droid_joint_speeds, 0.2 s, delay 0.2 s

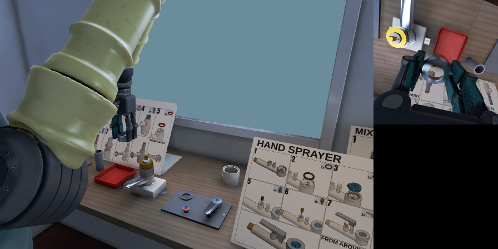R joints 145 18 27 118 -43 -44 64, 638 -112 192, 0 1 -100, 27 96 1, 50. Torso joints 629. Base. Camera -213 -502 556, 93 17 -34, 18 -98 1

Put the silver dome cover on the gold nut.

[0.13, 0.19, -0.27, 0.24, -0.19, 0.12, -0.06, 0.64, -0.001, 0.000, 0.000, 0.00]
